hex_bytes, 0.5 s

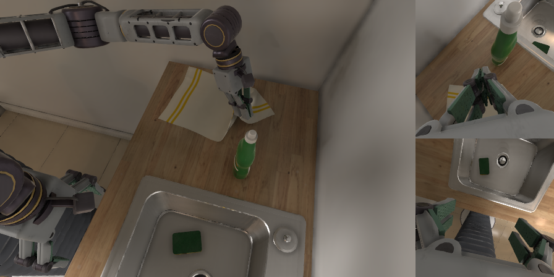R -234 452 81, 0 100 0, -25 0 -97, 112. L 107 542 397, 31 90 -30, -71 1 -71, 2. Camera 1625, 1 87 49, 100 -2 0

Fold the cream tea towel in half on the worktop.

8008018008008008000006FD91769364B742BADFFF
